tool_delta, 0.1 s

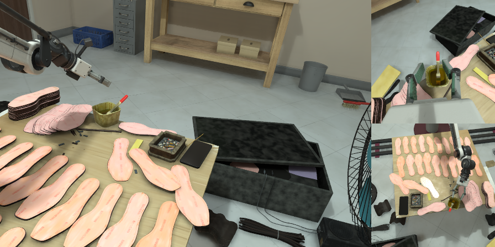R -278 432 1026, 55 60 57, 72 0 -69, 50. Base. Camera 625, 6 50 87, 99 -11 0

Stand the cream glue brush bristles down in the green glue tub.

done
